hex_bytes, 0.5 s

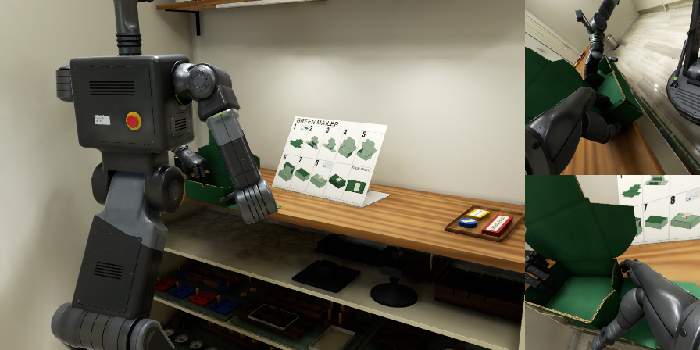R -108 516 1719, -61 59 53, 66 0 75, 96, tips 15 -29 113, 21 122 113, 4 123 114, -13 124 111, -29 119 90. L -266 505 1849, 17 99 1, -75 12 65, 5, tips 16 -36 123, 23 -56 124, 6 -56 124, -10 -44 55, -22 -42 51. Base. Camera 1367, -1 25 97, 100 3 0

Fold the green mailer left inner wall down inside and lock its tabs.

7FD8138128008008000008008008007F78267E98008008008008008008008008007EE80073470880C80BFFF7FA8378188077F28028007EF803800800800800800800800800800
